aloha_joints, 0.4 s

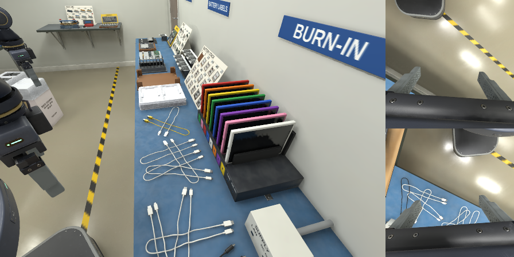R joints 18 -8 16 102 -18 86 0, 324 -304 335, 0 0 -100, 0 100 0, 110. L joints 1 10 -5 91 -20 77 -2, 423 325 283, 0 0 -100, 0 100 0, 110. Torso joints 530. Base. Camera 360 -644 607, 57 52 -64, 68 -73 1
[0.020, 0.178, -0.085, 1.588, -0.342, 1.352, -0.032, 1.00, 0.309, -0.142, 0.288, 1.774, -0.310, 1.500, -0.002, 1.00, 0.530, 0.000, 0.000, 0.000]

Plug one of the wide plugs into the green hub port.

[0.021, 0.180, -0.085, 1.587, -0.341, 1.352, -0.034, 1.00, 0.309, -0.141, 0.289, 1.775, -0.311, 1.499, 0.001, 1.00, 0.530, 0.063, 0.032, -0.122]
